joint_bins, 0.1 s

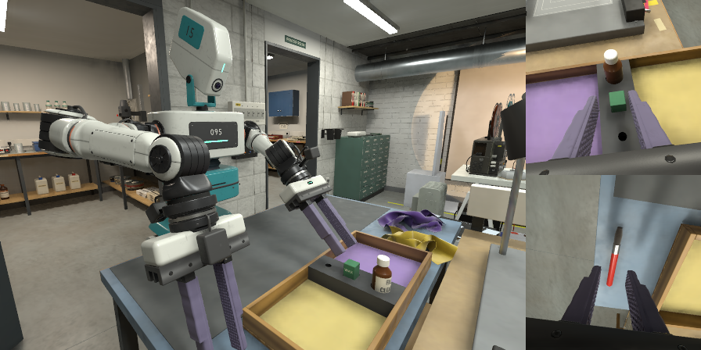R joints 98 43 -106 61 -85 67 -162, 660 -370 73, 31 0 -95, 0 100 0, 36. L joints 65 -4 -59 71 15 -85 -123, 664 -47 103, 71 0 -70, 0 -100 0, 43. Torso joints 354. Base. Camera 892 -532 364, -68 70 -20, 72 70 -1

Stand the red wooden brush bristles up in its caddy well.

128 128 128 128 128 128 128 71 127 136 130 143 131 119 127 86 128 128 128 128
